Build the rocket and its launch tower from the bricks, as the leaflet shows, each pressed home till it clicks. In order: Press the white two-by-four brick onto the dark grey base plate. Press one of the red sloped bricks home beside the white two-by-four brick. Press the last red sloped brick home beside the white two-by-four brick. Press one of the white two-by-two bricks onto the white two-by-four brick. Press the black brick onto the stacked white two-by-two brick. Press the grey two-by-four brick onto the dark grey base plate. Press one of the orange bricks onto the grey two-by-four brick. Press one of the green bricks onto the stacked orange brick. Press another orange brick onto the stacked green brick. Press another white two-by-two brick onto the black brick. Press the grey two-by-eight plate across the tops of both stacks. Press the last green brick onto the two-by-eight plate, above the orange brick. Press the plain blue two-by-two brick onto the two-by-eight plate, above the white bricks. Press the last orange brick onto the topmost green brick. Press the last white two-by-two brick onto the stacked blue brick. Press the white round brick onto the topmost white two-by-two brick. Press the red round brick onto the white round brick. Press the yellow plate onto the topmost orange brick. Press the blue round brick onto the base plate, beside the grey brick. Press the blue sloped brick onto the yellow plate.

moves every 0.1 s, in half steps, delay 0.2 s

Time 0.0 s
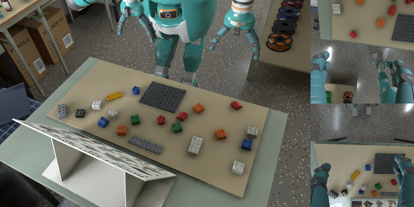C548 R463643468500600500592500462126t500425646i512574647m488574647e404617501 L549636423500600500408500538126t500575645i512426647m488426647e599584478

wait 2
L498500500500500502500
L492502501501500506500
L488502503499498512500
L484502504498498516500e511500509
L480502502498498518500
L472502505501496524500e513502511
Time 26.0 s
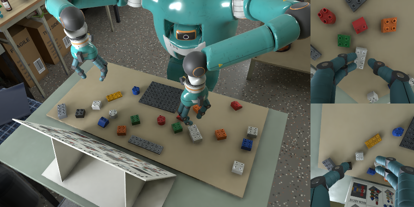C548 R422656426500600500599500488054t500464646i512535646m488535646e389612492 L513675384500600500592500538022t500520646i512481647m488481647e583600402

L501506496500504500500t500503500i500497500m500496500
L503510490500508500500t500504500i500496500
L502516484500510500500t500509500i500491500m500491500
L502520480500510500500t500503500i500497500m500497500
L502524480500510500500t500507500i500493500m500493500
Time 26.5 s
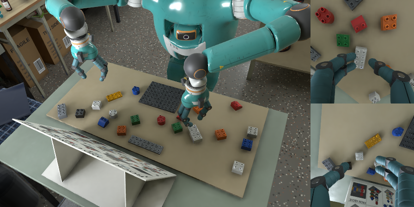C548 R422656426500600500599500488054t500464646i512535646m488535646e389612492 L513675384500600500593500536025t500521646i512480647m488480647e583600402

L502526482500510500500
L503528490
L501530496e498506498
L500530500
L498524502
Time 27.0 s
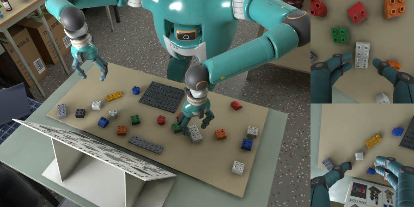C548 R422656426500600500599500488054t500464646i512535646m488535646e389612492 L513682379500600500596500527043t500531646i512471647m488471647e582605400

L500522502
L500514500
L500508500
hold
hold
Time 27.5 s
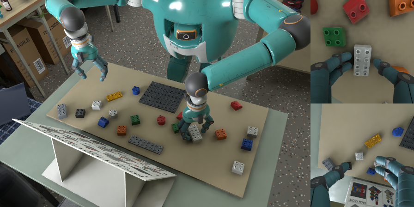C548 R422656426500600500599500488054t500464646i512535646m488535646e389612492 L513689379501600500596499527044t500531646i512470647m488470647e581607400

hold
Lt500494500i500506500m500506500
hold
Lt500494500
Lt500494500i500506500m500506500
Lt500494500i500506500m500506500
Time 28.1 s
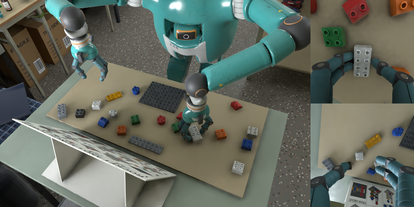C548 R422656426500600500599500488054t500464646i512535646m488535646e389612492 L513689379500600500596500527035t500526646i512475647m488475647e581607400

Lt500494500i500506500m500506500
Lt500494500i500506500m500506500
Lt500493499i500507499m500507499
Lt500498499i500507499m500507499
Li500505499m500504499
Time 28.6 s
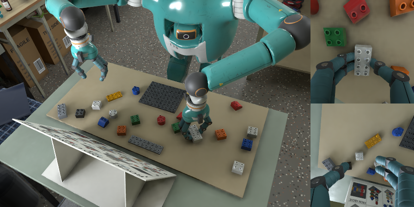C548 R422656426500600500599500488054t500464646i512535646m488535646e389612492 L513688379500600500596500527024t500521647i512480648m488480648e581607400

Lt500492497i500506498m500506498
L502506500t500485496i500509497m500509497
Lt500482494i500512496m500512496
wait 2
L502500500
L502498500
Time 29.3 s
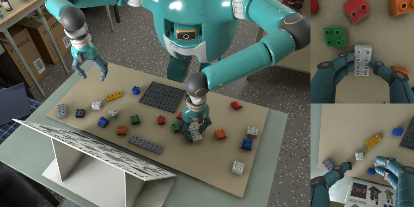C548 R422656426500600500599500488054t500464646i512535646m488535646e389612492 L513689379500600500596500527021t500520646i512482647m488482647e581607400

L500494500i500511496
L498488500
L500484500
L502486500
L500492498
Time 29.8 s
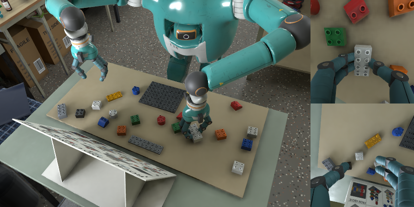C548 R422656426500600500599500488054t500464646i512535646m488535646e389612492 L513687379500600500596500527020t500519646i512482647m488482647e581606400

hold
hold
hold
L500484500
L498470502
L495464511500494500500
